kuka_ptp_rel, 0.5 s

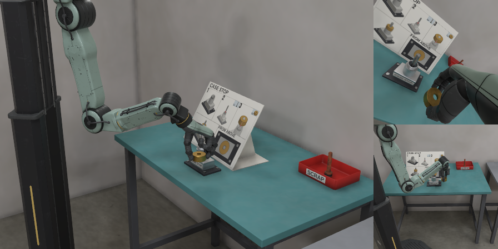R joints 18 4 111 27 -88 -44, 548 -39 120, 1 0 -100, 85 52 1, 45, tips 19 23 148, 31 86 150, 8 87 150, -13 50 67. Torso joints 783. Base. Camera 745 -1777 907, -13 93 -35, 99 14 -1

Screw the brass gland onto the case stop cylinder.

PTP_REL {A1 -5.16, A2 6.90, A3 3.32, A4 6.37, A5 -15.11, A6 -4.96}
GRIP(30.4)
